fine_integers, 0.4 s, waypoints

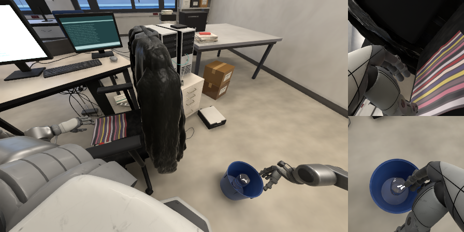R 540 -272 477, -44 27 -86, 88 -7 -47, 91, tips 10 -3 134, 25 105 136, 7 105 136, -11 105 132. L 238 811 553, 57 16 -80, -78 41 -48, 53, tips 13 -16 134, 25 -85 136, 7 -86 135, -11 -86 131. Camera 121 44 1177, 59 37 -72, 53 -85 0
54002,-27158,47727,-19799,-17169,2211,9105,988,-254,13404,2485,10480,13562,670,10461,13558,-1130,10496,13153,23818,81073,55315,-14228,20847,-2675,5308,1292,-1625,13426,2468,-8540,13557,658,-8565,13533,-1138,-8623,13103

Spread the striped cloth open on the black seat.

53997,-27153,47754,-19793,-17168,2203,9144,953,-245,13402,2529,10497,13556,668,10450,13558,-1126,10474,13139,23978,81244,55611,-13724,20681,-2592,5263,1263,-1644,13423,2483,-8481,13564,661,-8559,13541,-1139,-8613,13100
